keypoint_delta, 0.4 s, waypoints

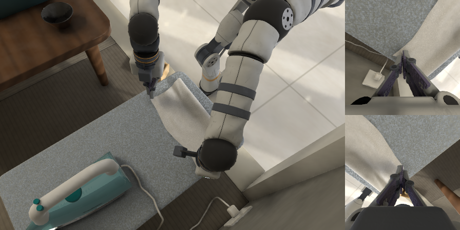R -44 627 400, 3 100 -5, -99 3 13, 0. L 112 657 181, 4 98 19, 22 -19 96, 1. Camera 879, 3 89 45, 100 -4 0

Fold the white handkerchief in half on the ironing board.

R500500500 L499506488502495515500499507
